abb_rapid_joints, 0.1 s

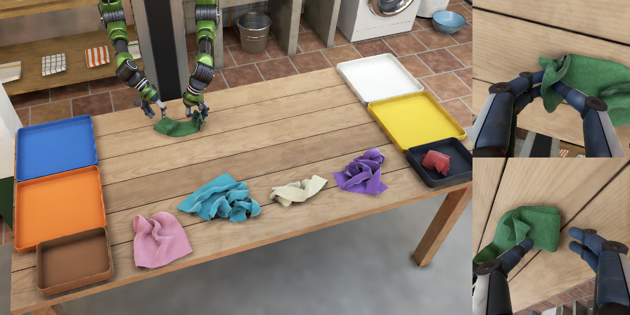R joints 0 -10 96 46 -52 118, 478 -139 60, 17 17 -97, -71 -67 -24, 50, tips 0 -34 146, 12 33 147, -12 33 147. L joints -18 16 70 29 -74 110, 544 34 56, -1 15 -99, 12 -98 -15, 5, tips 0 8 143, 12 -15 145, -12 -14 146. Torso joints 756. Base. Camera 1978 -249 1393, -64 20 -74, 31 95 0
T_ROB_R: MoveAbsJ [0.5,-10.4,96.3,45.8,-51.5,117.8], vmax, fine, tool0;
T_ROB_R: g_MoveTo 50.2;
T_ROB_R: Set_thumb [0.0,-34.3,145.6];
T_ROB_R: Set_index [11.5,32.6,146.8];
T_ROB_R: Set_middle [-11.5,33.4,146.6];
T_ROB_L: MoveAbsJ [-18.2,16.4,69.6,29.4,-73.6,109.5], vmax, fine, tool0;
T_ROB_L: g_MoveTo 5.0;
T_ROB_L: Set_thumb [0.0,7.7,143.5];
T_ROB_L: Set_index [11.5,-14.7,145.2];
T_ROB_L: Set_middle [-11.5,-14.1,145.6];
Set_torso [756.4];
Set_base [0.0,0.0,0.0];

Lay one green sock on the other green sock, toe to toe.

T_ROB_R: MoveAbsJ [1.9,-11.3,95.9,48.4,-51.2,114.7], vmax, fine, tool0;
T_ROB_R: g_MoveTo 50.3;
T_ROB_R: Set_thumb [0.0,-34.8,145.2];
T_ROB_R: Set_index [11.5,33.3,146.1];
T_ROB_R: Set_middle [-11.5,33.8,145.9];
T_ROB_L: MoveAbsJ [-24.7,21.7,63.0,19.4,-73.6,117.7], vmax, fine, tool0;
T_ROB_L: g_MoveTo 0.0;
T_ROB_L: Set_thumb [0.0,5.2,142.5];
T_ROB_L: Set_index [11.5,-12.5,144.3];
T_ROB_L: Set_middle [-11.5,-11.8,144.2];
Set_base [0.1,0.1,0.0];
